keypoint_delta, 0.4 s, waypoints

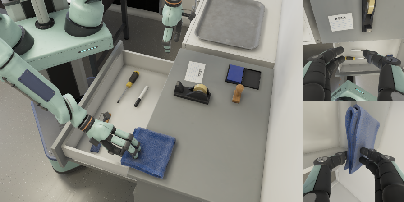R -74 933 516, 76 60 -26, 57 -80 -19, 28, tips 0 -22 177, 15 28 178, -15 28 178. L 79 753 912, 0 100 0, -32 0 -95, 52, tips 0 38 176, 15 -37 178, -15 -37 178. Camera 1094, 0 78 63, 100 0 0

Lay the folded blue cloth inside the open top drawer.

R506485499494501501479532507t500510500i500491500m500491500 L500500500499500496502500504t500500500i500500500m500499500
